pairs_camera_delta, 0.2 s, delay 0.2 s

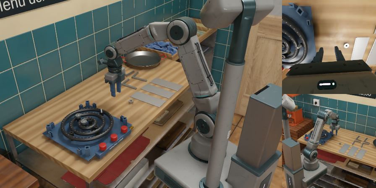R -124 -10 1417, 0 85 53, 49 -46 74, 38. Base. Camera 845, 0 -85 -53

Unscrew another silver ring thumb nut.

position x=-44 y=+15 z=-35 rotation rx=-0.3 ry=+43.7 rz=+27.0 | base forward=+0 left=+0 turn_left=+0.0
